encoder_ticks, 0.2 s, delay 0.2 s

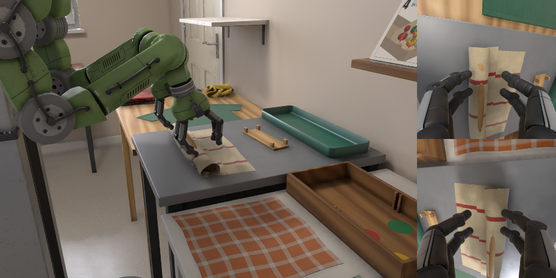R joints -20 -46 48 111 135 118 -24, 364 -121 69, 31 2 -95, -95 -5 -31, 53, tips 18 -34 147, 18 34 147, -18 34 146, -18 -34 147. L joints -24 -34 29 123 126 128 -22, 354 112 69, 31 1 -95, 95 4 31, 52, tips 18 34 147, 18 -34 147, -18 -34 146, -18 34 146. Torso joints 758. Base. Camera 106 -950 414, 29 89 -36, 95 -32 -2
1826,1527,2596,3310,3586,3390,1772,53,18,-34,147,18,34,147,-18,34,146,-18,-34,147,1772,1666,2377,3453,3482,3506,1800,52,18,34,147,18,-34,147,-18,-34,146,-18,34,146,758,0,0,2048

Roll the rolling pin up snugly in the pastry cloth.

1812,1523,2546,3346,3611,3301,1838,26,18,-19,147,18,21,147,-18,21,146,-18,-20,147,1749,1662,2329,3483,3512,3409,1872,27,18,20,147,18,-20,147,-18,-20,147,-18,21,146,758,0,0,2048
